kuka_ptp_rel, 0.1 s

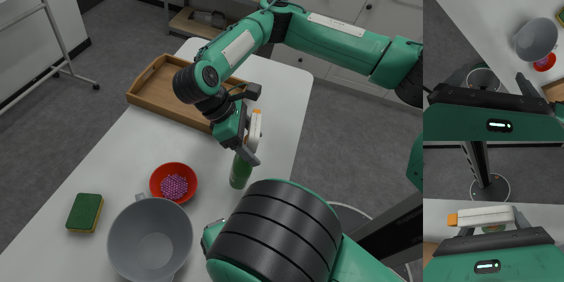R joints 86 60 -83 97 133 -104 76, 483 -291 220, -57 43 -70, 55 83 7, 77. L joints 99 2 -77 57 -90 106 -124, 685 -40 314, 0 0 -100, 0 -100 0, 110. Torso joints 548. Camera 759 -17 701, -31 -53 -79, -91 39 9

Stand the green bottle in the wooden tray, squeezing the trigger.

R: PTP_REL {A1 0.28, A2 2.22, A3 0.56, A4 -0.43, A5 -0.12, A6 -1.20, A7 -0.13}
R: GRIP(66.9)
